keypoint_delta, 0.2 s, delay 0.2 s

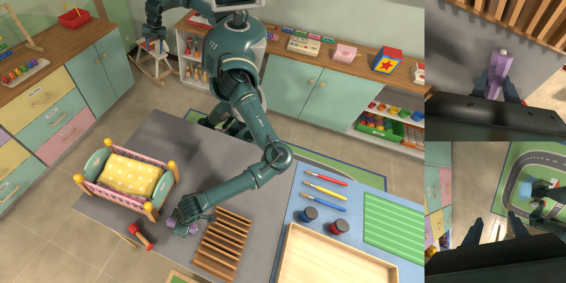R -281 647 1057, -18 98 -1, 98 18 11, 55. L -82 826 221, -20 98 5, -27 0 -96, 32. Base. Camera 846, 3 81 59, 100 -4 0

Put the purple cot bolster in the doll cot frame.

R500500500 L502436500501500504496500493 B500500500
